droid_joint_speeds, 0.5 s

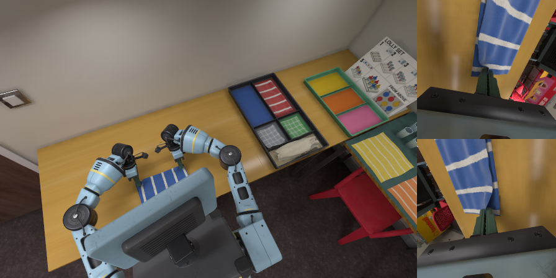R joints 125 15 -96 63 -62 107 -40, 532 -108 859, -52 0 -86, 86 0 -52, 2. L joints 125 18 -95 66 -63 107 -39, 527 121 855, -51 0 -86, -86 0 51, 2. Torso joints 312. Base. Camera 122 -42 1943, 41 -22 -89, -40 -92 4

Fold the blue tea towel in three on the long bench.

[-0.04, -0.20, -0.18, -0.45, 0.17, 0.14, -0.25, 1.00, -0.02, -0.19, -0.19, -0.43, 0.18, 0.12, -0.24, 1.00, 0.004, 0.000, 0.000, 0.000]
